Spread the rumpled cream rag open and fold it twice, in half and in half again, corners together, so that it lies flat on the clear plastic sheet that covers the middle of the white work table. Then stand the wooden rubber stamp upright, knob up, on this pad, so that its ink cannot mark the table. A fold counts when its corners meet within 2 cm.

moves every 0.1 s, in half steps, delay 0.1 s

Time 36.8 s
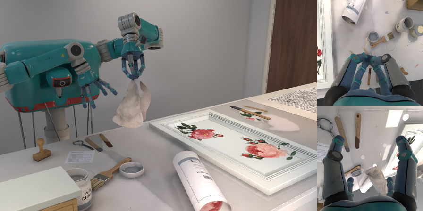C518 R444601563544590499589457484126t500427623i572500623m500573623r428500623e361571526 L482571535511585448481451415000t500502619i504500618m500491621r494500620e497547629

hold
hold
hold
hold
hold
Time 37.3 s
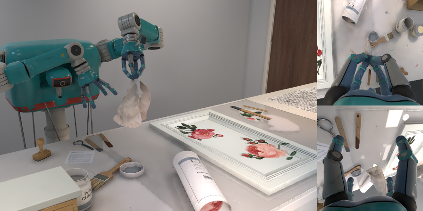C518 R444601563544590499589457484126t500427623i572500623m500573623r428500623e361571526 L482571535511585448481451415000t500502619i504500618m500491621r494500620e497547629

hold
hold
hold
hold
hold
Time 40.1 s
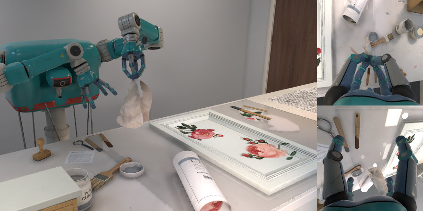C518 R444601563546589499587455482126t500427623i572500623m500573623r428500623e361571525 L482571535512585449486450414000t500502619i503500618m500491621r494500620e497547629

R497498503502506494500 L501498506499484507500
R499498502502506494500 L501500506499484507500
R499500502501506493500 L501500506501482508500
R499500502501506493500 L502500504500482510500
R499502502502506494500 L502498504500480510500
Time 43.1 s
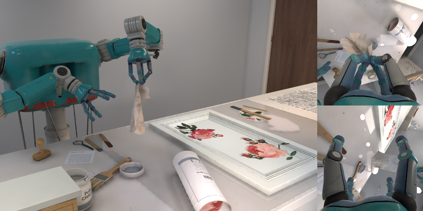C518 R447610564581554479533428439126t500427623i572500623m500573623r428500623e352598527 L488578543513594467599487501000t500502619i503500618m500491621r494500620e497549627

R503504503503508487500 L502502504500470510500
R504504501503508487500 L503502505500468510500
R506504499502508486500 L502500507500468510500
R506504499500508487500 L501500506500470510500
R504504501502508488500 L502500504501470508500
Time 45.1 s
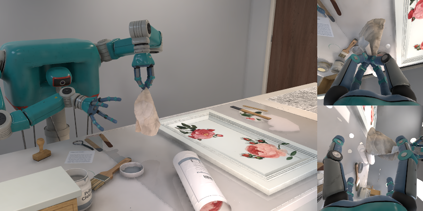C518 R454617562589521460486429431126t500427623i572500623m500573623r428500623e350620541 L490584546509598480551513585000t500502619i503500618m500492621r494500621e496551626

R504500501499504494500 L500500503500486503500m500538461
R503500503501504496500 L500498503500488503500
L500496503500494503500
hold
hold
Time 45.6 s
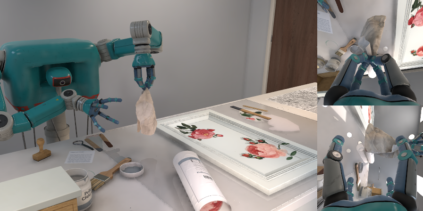C518 R455617562589518457482430431126t500427623i572500623m500573623r428500623e350623544 L491584547508598481542514590000t500502619i503500618m500492621r494500621e496551626

L499496502
hold
hold
hold
hold
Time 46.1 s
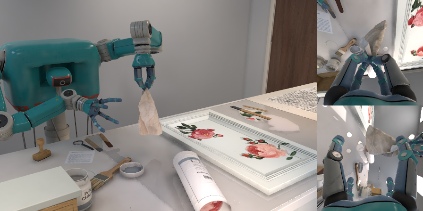C518 R455617562589518457482430431126t500427623i572500623m500573623r428500623e350623544 L491584547508598481542514590000t500502619i503500618m500492621r494500621e496551626

hold
hold
hold
hold
hold
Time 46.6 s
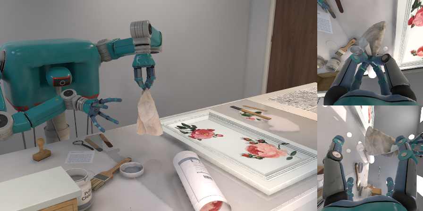C518 R455617562589518457482430431126t500427623i572500623m500573623r428500623e350623544 L491584547508598481542514590000t500502619i503500618m500492621r494500621e496551626

hold
hold
hold
hold
hold
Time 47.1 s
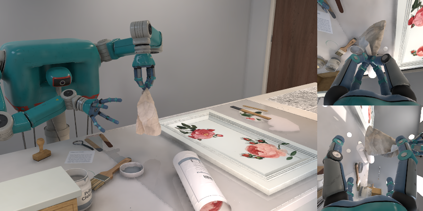C518 R455617562589518457482430431126t500427623i572500623m500573623r428500623e350623544 L491584547508598481542514590000t500502619i503500618m500492621r494500621e496551626

hold
hold
hold
hold
hold
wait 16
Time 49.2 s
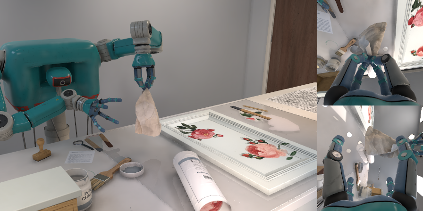C518 R455617562589518457482430431126t500427623i572500623m500573623r428500623e350623544 L491584547508598481542514590000t500502619i503500618m500492621r494500621e496551626

hold
hold
hold
hold
hold
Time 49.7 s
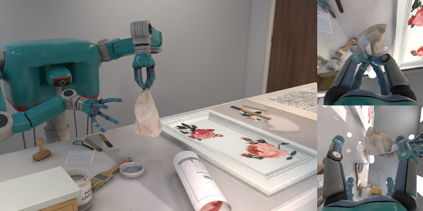C518 R455617562589518457482430431126t500427623i572500623m500573623r428500623e350623544 L491584547508598481542514590000t500502619i503500618m500492621r494500621e496551626

hold
hold
hold
hold
hold
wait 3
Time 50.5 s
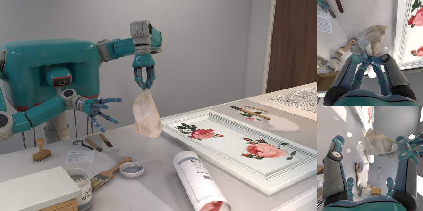C518 R455617562589518457482430431126t500427623i572500623m500573623r428500623e350623544 L491584547508598481542514590000t500502619i503500618m500492621r494500621e496551626

hold
hold
hold
hold
hold
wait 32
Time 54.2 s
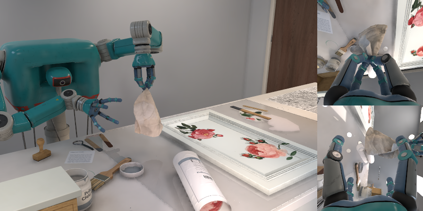C518 R455617562589518457482430431126t500427623i572500623m500573623r428500623e350623544 L491584547508598481542514590000t500502619i503500618m500492621r494500621e496551626

hold
hold
hold
hold
hold
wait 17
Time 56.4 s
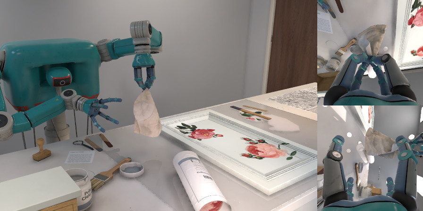C518 R455617562589518457482430431126t500427623i572500623m500573623r428500623e350623544 L491584547508598481542514590000t500502619i503500618m500492621r494500621e496551626

hold
hold
hold
hold
hold
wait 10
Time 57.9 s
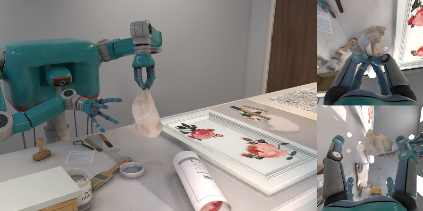C518 R455617562589518457482430431126t500427623i572500623m500573623r428500623e350623544 L491584547508598481542514590000t500502619i503500618m500492621r494500621e496551626

hold
hold
hold
hold
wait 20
R496496499498496499500t500507500i493500500m500493500r507500500 L496496505
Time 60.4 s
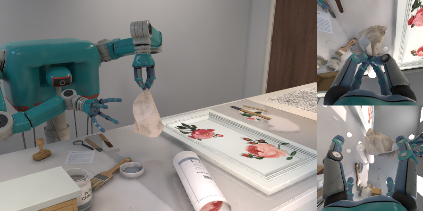C518 R455617562589518457482430431126t500427623i572500623m500573623r428500623e350623544 L491584547508598481542514590000t500502619i503500618m500492621r494500621e496551626

R493494496500492497500t500512500i488500500m500488500r512500500 L494496508
R491494492500490497500t500512500i488500500r512500500 L492496509
R491494492500490497500t500509499i489500499m500490499r511500499e479486475 L494496511
R491492492500488497500t500506500i489500500m500490500r511500500 L493496512
R491492490500486497500t500505500i489500500m500489500r512500500 L491496514
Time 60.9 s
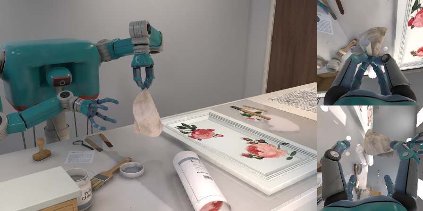C518 R453617561592516463485430430106t500441623i559500623m500560624r441500623e346621540 L490584548508598481542514590000t500502619i503500618m500492621r494500621e497551627

R489492488498484496500t500505500i488500500m500489500r512500500 L491496514
R489492488498482496500t500506500i488500500m500489500r512500500 L490496512e505488512
R490490487500482497500t500508500i488500500m500489500r512500500 L487494513e500458518
R492490485500482497500t500509500i495500500m500490500r505500500 L487494515e495432527
R493490486498482496500t500509500i495500500m500495500r505500500 L486496517500502500500e487420528
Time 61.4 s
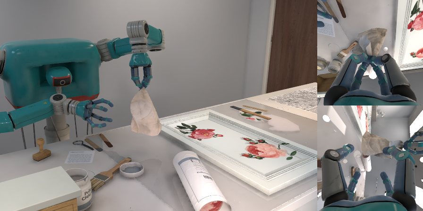C518 R451616557597513478494430429081t500450623i542500623m500544624r458500623e337616533 L487584551508598481542514590000t500502619i503500618m500492621r494500621e498547630

R495490488498482496500t500508500m500496500 L489496519500500500500e480420527
R496490489498480496500t500503500i493500499m500493499r507500499 L492494519e482440522
R498490490498480496500t500515497i475500493m500475493r524500493 L490494518e489460517
R502490491501480496500t500503499i496500499m500496499r504500499 L489496517e489466514
R505492491501480496500t500501500i506500501m500506501r494500501 L487496518e486466514
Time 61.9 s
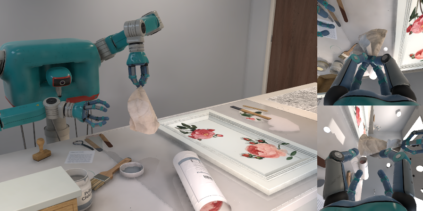C518 R450614554599510496504429430056t500462623i531500622m500531622r469500622e331610527 L484584556509598481542514590000t500502619i503500618m500492621r494500621e494529637

R505492491501480496500 L487496518e486468514
R505492491501480496500t500499501 L489496517e485470511
R506492489501480496500 L490496515e487474510
R507492488500482497500 L489496514e487476510
R507492488500482497500 L489498514e487478510
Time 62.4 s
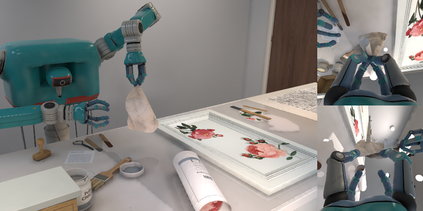C518 R452612552599505515514429431059t500463623i536500623m500536623r464500623e329606525 L481584560508598481542514590000t500502619i503500618m500492621r494500621e491521640

R508492491501484496500 L491498514
R508492491501484496500 L491496514e491484508
R506494492500486497500 L493494512
R505494494500488497500 L491496511e489484507
R505494494500488497500 L491496511
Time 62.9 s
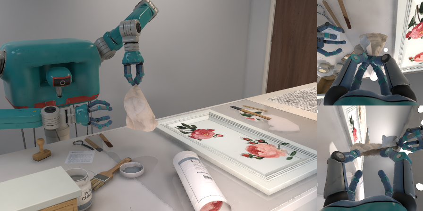C518 R454611549595502530523429433060t500463623i536500623m500536623r464500623e332604524 L479584563508598481542514590000t500502619i503500618m500492621r494500621e488516643

R504494495500490497500 L492496509
R503494497501492498500 L496496507e493492505
hold
R500496500500498500500
hold
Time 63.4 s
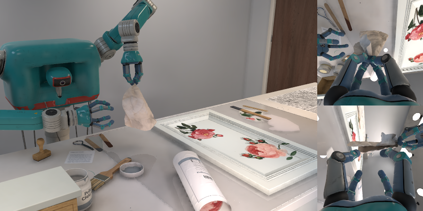C518 R455611548593500538527429435060t500463623i536500623m500536623r464500623e334603523 L478584565508598481542514590000t500502619i503500618m500492621r494500621e486513644

hold
hold
hold
hold
hold
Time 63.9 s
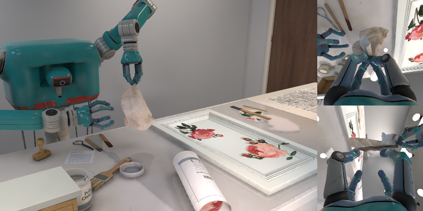C518 R455611548592500538527429435060t500463623i536500623m500536623r464500623e334603523 L478584565508598481542514590000t500502619i503500618m500492621r494500621e486513644

hold
hold
hold
hold
hold
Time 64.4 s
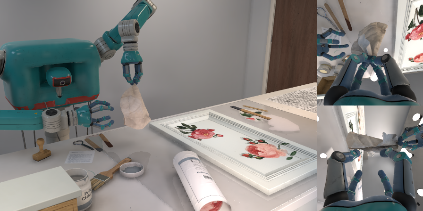C518 R455611548592500538527429435060t500463623i536500623m500536623r464500623e334603523 L478584565508598481542514590000t500502619i503500618m500492621r494500621e486513644

hold
hold
hold
hold
hold
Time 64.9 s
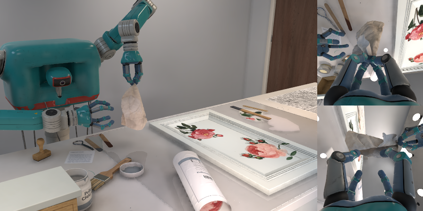C518 R455611548592500538527429435060t500463623i536500623m500536623r464500623e334603523 L478584565508598481542514590000t500502619i503500618m500492621r494500621e486513644

hold
hold
hold
hold
hold
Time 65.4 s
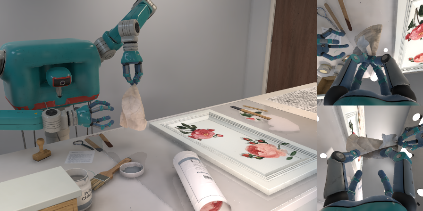C518 R455611548592500538527429435060t500463623i536500623m500536623r464500623e334603523 L478584565508598481542514590000t500502619i503500618m500492621r494500621e486513644

hold
hold
hold
hold
hold
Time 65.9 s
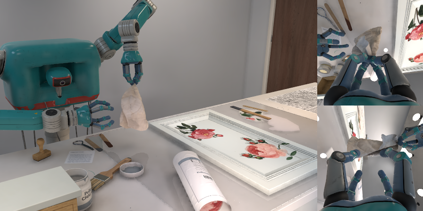C518 R455611548592500538527429435060t500463623i536500623m500536623r464500623e334603523 L478584565508598481542514590000t500502619i503500618m500492621r494500621e486513644

hold
hold
hold
hold
hold
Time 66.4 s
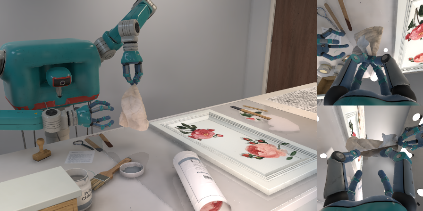C518 R455611548592500538527429435060t500463623i536500623m500536623r464500623e334603523 L478584565508598481542514590000t500502619i503500618m500492621r494500621e486513644

hold
hold
hold
hold
hold
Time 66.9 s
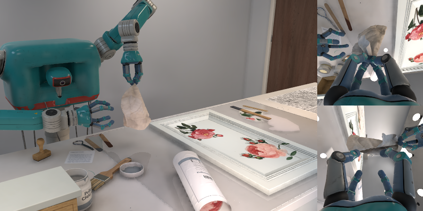C518 R455611548592500538527429435060t500463623i536500623m500536623r464500623e334603523 L478584565508598481542514590000t500502619i503500618m500492621r494500621e486513644

hold
hold
hold
hold
R502492501499500502500t500507500i494500500m500493500r506500500
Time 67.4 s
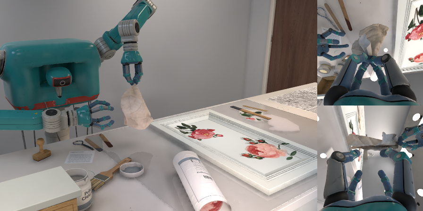C518 R455611548592500538527429435060t500463623i536500623m500536623r464500623e334603523 L478584565508598481542514590000t500502619i503500618m500492621r494500621e486513644

R502486501497498503500t500512500i488500500m500488500r511500500
R504482501497496503500t500512500m500488500r511500500
R507480501498496506500t500503500i494500500m500495500r506500500
R509482502498496506500t500510496i486500495m500486494r514500495
R509480502496494505500t500503500i497500500m500497500r502500500
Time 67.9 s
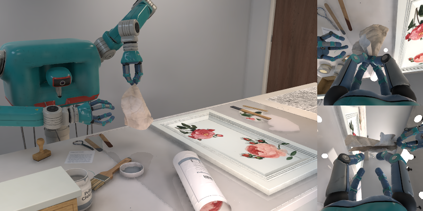C518 R457608547591504540531429437037t500475623i526500623m500526623r474500623e336597521 L478584565508598481542514590000t500502619i503500618m500492621r494500621e486513644

R512480505496492507500t500507498i490500497m500490497r509500497
R515480504496494507500t500517492i476500487m500476487r524500487
R516484506496494507500t500502499i496500499m500496499r504500499
R516486508496494507500t500494503i509500504m500509504r492500504
R517488511498496506500
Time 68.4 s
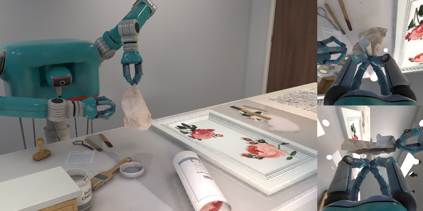C518 R460604548588511545539429441005t500489617i507500616m500507616r492500616e342587520 L478584565508598481542514590000t500502619i503500618m500492621r494500621e486513644

R517492511497498503500t500494503i509500504r491500504
R519494511
R520496514
R521496515
R520494514
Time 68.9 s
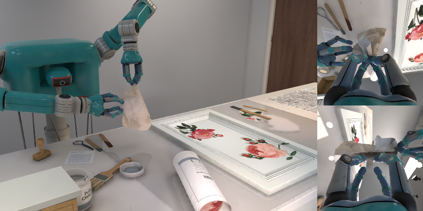C518 R466603551587514547542429443029t500478623i521500623m500521623r479500623e348583521 L478584565508598481542514590000t500502619i503500618m500492621r494500621e486513644

R515494513
R512496510
R506496508
hold
hold
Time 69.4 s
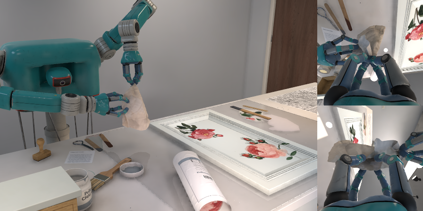C518 R470603554587514547542429443030t500478623i521500623m500521623r478500623e352583523 L478584565508598481542514590000t500502619i503500618m500492621r494500621e486513644

hold
hold
hold
hold
hold
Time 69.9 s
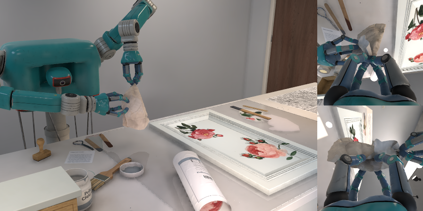C518 R470603554587514547542429443030t500478623i521500623m500521623r478500623e352583523 L478584565508598481542514590000t500502619i503500618m500492621r494500621e486513644

hold
hold
hold
hold
hold
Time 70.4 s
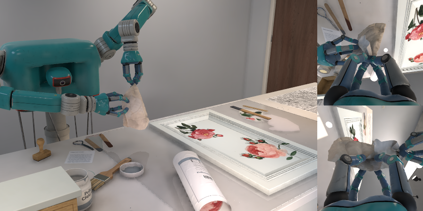C518 R470603554587514547542429443030t500478623i521500623m500521623r478500623e352583523 L478584565508598481542514590000t500502619i503500618m500492621r494500621e486513644

hold
hold
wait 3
Rt500501500
Rt500505500i495500500m500496500r504500500
hold
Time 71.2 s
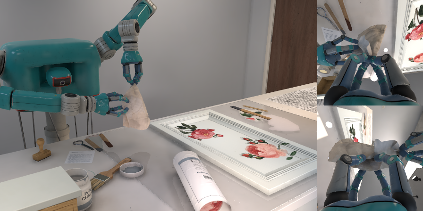C518 R470603554587514547542429443029t500479623i521500623m500521623r478500623e352583523 L478584565508598481542514590000t500502619i503500618m500492621r494500621e486513644

Rt500505500r504500500
Rt500505500i495500500m500496500r504500500
Rt500505500i495500500m500496500r504500500
Rt500505500i495500500m500496500r504500500
Rt500505500i495500500m500496500r505500500
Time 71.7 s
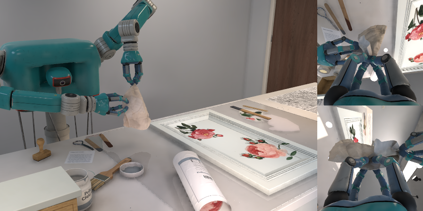C518 R470603554587514547542429443015t500487623i514500623m500516623r484500623e352583523 L478584565508598481542514590000t500502619i503500618m500492621r494500621e486513644

Rt500505500i495500500m500496500r505500500
Rt500505500i495500500m500496500r505500500
Rt500505500i494500500m500495500r505500500
Rt500505500i494500500m500495500r505500500
Rt500506499i493500501m500495500r506500499
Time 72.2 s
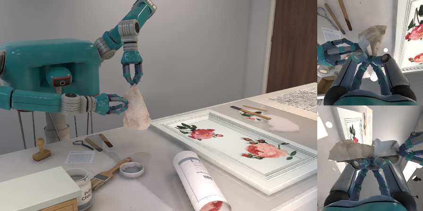C518 R470603554587514547542429443004t500493624i508500624m500511623r489500624e352583523 L478584565508598481542514590000t500502619i503500618m500492621r494500621e486513644

Rt500508499i491500501m500494500r507500499
Rt500508498i490500499m500493499r509500500
Rt500505497m500490500r510500500
Rm500489499
Rt500516492i480500490m500480491r520500489
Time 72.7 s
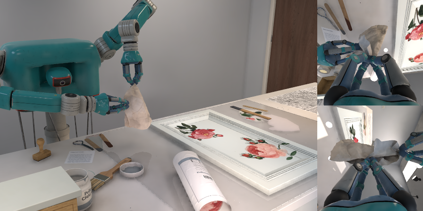C518 R470603554587514547542429443003t500493626i508500628m500509627r491500628e352583523 L478584565508598481542514590000t500502619i503500618m500492621r494500621e486513644

Rt500529481i460500471m500466469r538500469
Rt500538467i448500446m500456446r547500446
Rt500539463i447500440m500456442r548500441
Rm500456444r548500442
Rt500538464
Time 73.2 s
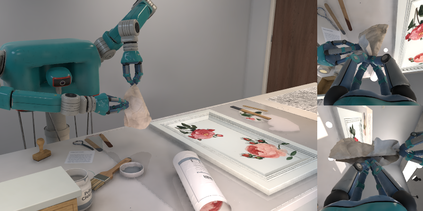C518 R470603554587514547542429443000t500495625i505500627m500507626r493500627e352583523 L478584565508598481542514590000t500502619i503500618m500492621r494500621e486513644

Rm500456445
hold
hold
hold
hold
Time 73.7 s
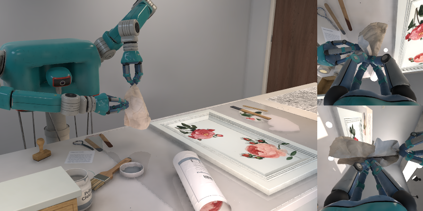C518 R470603554587514547542429443000t500495625i505500627m500507626r493500627e352583523 L478584565508598481542514590000t500502619i503500618m500492621r494500621e486513644

hold
hold
hold
hold
R499494504499500502500 L499496504500502500500
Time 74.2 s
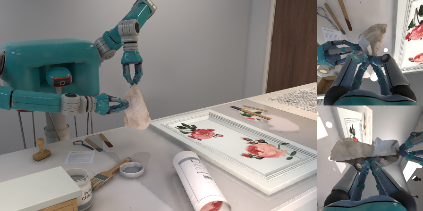C518 R470603554587514547542429443000t500495625i505500627m500507626r493500627e352583523 L478584565508598481542514590000t500502619i503500618m500492621r494500621e486513644

R501490506496500505500 L499496507498506499500
R501490506495500506500 L501498508498508499500
R498492506495500506500 L501498508498510499500
R496494505495500506500 L502498507498510499500
R496494505495498506500 L502498507498510499500m500538460
